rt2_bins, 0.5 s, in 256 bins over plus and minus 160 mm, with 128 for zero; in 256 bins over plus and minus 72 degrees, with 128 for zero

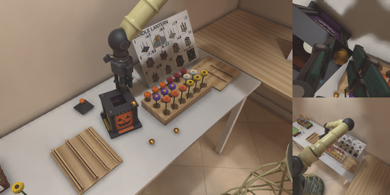R 720 -392 174, 0 0 -100, -52 -85 0, 32. Base. Camera 502 324 878, 11 -68 -73, -99 -16 0

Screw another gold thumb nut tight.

0 128 128 128 128 128 219 229 128 128 128
